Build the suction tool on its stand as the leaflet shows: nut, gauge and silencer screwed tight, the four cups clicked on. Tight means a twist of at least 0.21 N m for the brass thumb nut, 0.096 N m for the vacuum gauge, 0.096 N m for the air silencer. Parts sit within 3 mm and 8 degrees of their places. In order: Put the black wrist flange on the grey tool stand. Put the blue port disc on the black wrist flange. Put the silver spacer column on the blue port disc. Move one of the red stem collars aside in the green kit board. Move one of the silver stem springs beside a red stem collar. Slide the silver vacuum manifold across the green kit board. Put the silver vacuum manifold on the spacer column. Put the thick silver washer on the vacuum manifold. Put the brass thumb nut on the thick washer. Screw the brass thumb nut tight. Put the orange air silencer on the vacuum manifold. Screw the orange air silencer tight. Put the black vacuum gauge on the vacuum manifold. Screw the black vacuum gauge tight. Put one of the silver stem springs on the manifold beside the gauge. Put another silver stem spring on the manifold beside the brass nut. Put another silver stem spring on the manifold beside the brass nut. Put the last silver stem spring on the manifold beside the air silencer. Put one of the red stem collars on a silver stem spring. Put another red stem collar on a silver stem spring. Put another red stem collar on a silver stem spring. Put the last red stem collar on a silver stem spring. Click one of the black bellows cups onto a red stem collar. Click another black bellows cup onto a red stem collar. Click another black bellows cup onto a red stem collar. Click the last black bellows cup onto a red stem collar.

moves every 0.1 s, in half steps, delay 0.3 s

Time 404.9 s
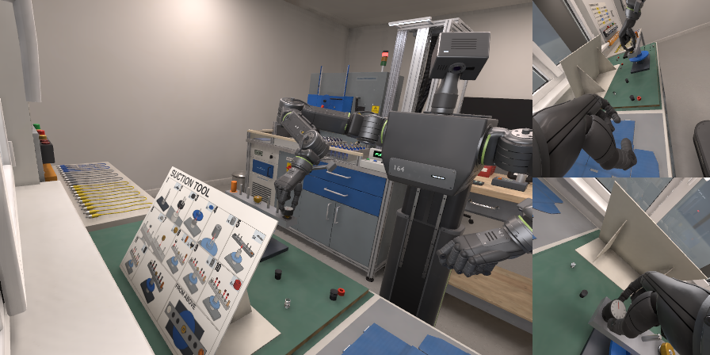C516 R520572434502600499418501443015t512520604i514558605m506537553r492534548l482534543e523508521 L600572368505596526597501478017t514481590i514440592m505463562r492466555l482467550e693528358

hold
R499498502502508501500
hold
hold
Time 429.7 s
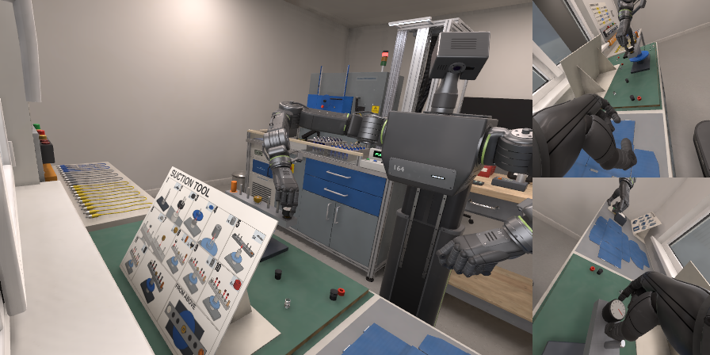C516 R520572434501600501532500405025t512513605i513565606m505536562r492534556l482533550e523511526 L600572368505596526597501478017t514481590i514440592m505463562r492466555l482467550e693528358

R500502500t500505500i499493500
R500500500500506500500t500505500i500492500
R499500502500538500500t500505500i500495499
R501500502500576500500t500501500
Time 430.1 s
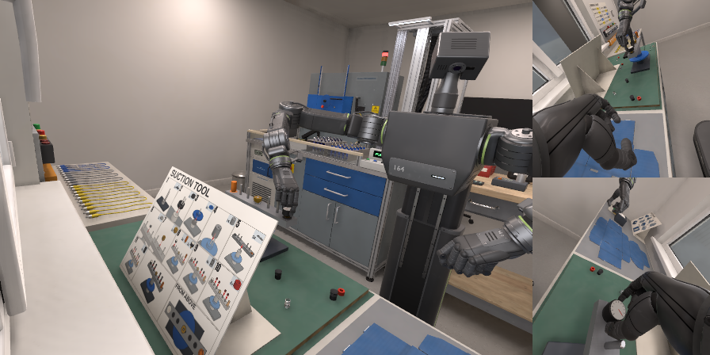C516 R520572434501600500532500405023t512514605i513564606m505536562r492534556l482533550e523511526 L600572368505596526598501478017t514481590i514440592m505463562r492466555l482467550e693528358

R503500505500602500500t501506499i501491498r500500499e507480519
R505498504500614500500t502511497i502485496m500500498r500500497l501500498
R504498501498620501500t502515496i503481495m501500497
R504496499498626501500
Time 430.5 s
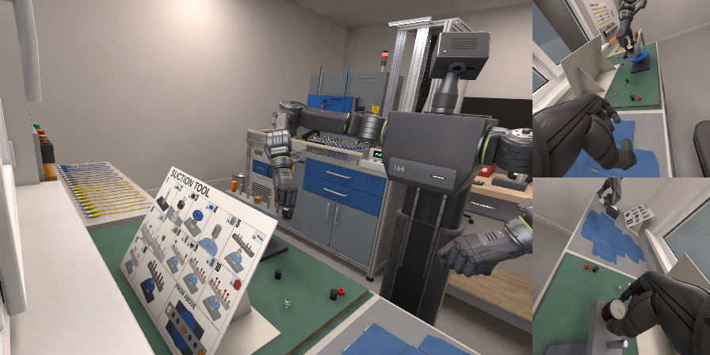C516 R519573434501600501516501401016t512519605i512559606m505536562r492534556l482533550e524510527 L600572368505596526597501478017t514481590i514440592m505463562r492466555l482467550e693528358

R504496499497628503500t503513497m500500497r500500498l501500498e487498441
R502496499497630503500i502482495m500500497r500500498e487488413
R504498499499630504500t504513497r500500498l500500498e492462386
R504496499501628502500t504514496m500500497r500500498l500500498e504434364
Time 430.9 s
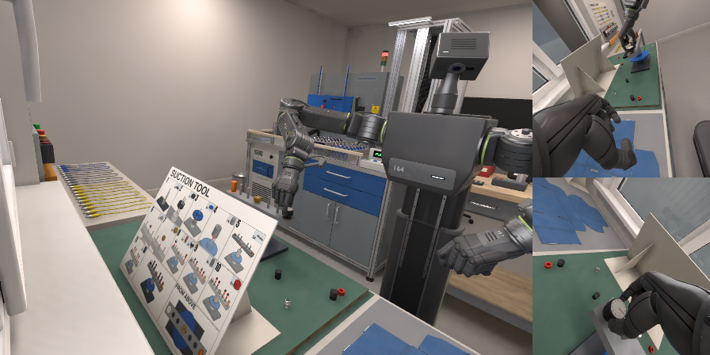C516 R519573434502600501452502412014t511521604i513559606m506536560r492534553l483533548e524509527 L600572368505596526597501478017t514481590i514440592m505463562r492466555l482467550e693528358

R502496499501602502500e512430381
Rt505515496i503484495m500500497r499500498l500500498
R502496499501528502500
hold
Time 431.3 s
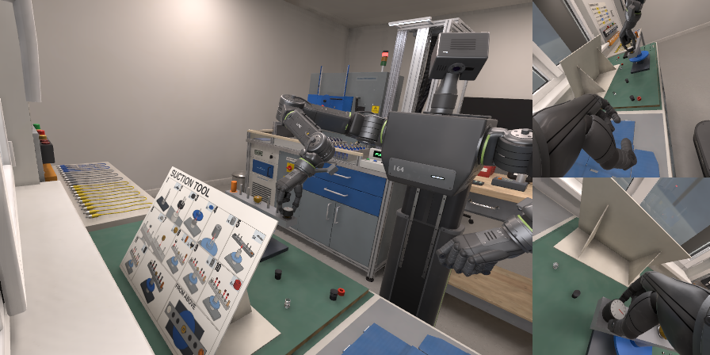C516 R520573435502600499406502466015t511520604i512558606m506536556r492534551l483533546e522504512 L600572369505596526597501478017t514481590i514440592m505463562r492466555l482467550e693528358

Rm500501499r500501498l500501499
hold
Rt504510498i501490497r500500499
Rt501502500i500498500m500499500r500499501l500499500
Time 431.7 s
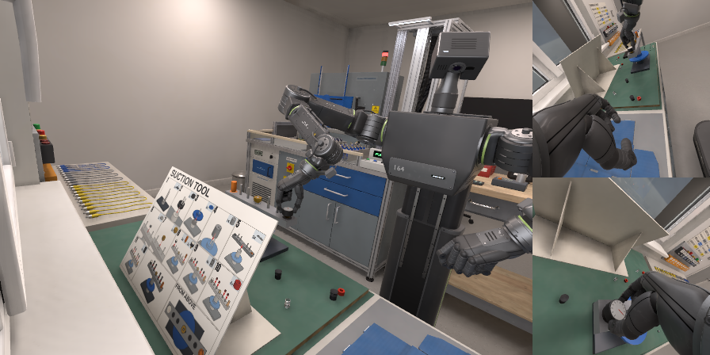C516 R520573435501600499400501493015t511519604i513557605m506536554r491534549l482533544e524498503 L600572369505596526597501478017t514481590i514440592m505463562r492466555l482467550e693528358

Rt500499500i500501500m500499501
Rt500499500l500499501
Rt501498500i501501500
Rt501498500i501502500
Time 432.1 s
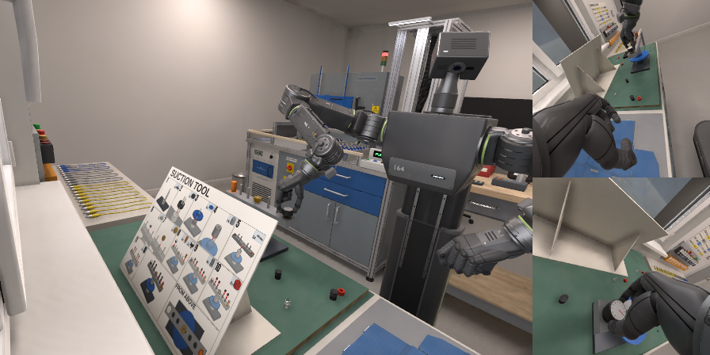C516 R520573435501600499400501493016t510519604i512558605m505537553r492534548l482534543e524498503 L600572368505596526598501478017t514481590i514440592m505463562r492466555l482467550e693528358

Rt501495500i500506500m500500502r500500501l501500501
Rt502496500m500500505r500500502l501500503
Rt502498500m500500505r500501504
Rm500500505r500500504l500499502
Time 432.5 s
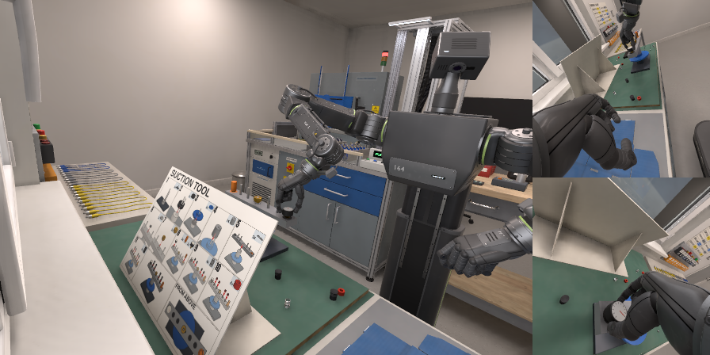C516 R520572434501600499400501493020t510516604i513561606m506536554r492533549l482533544e524498502 L600572368505596526598501478017t514481590i514440592m505463562r492466555l482467550e693528358

Rm500500504l500500503
Rr500500502
R501498502500488500500m500501502r500500502l500501502e503490505
R501498504500450500500e503488536
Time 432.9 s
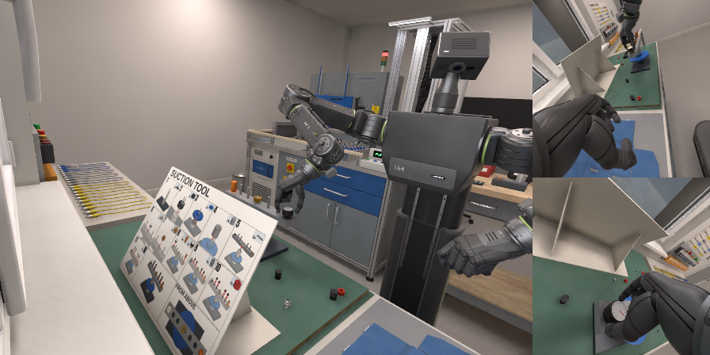C516 R520572434501600499400501493025t512513604i513565606m505536560r492534553l482532547e524498502 L600572368505596526598501478017t514481590i514440592m505463562r492466555l482467550e693528358

R501498502500412500500
R501500504500386500500e492542612
R501500504498374499500e496560621
R498500506498370501500
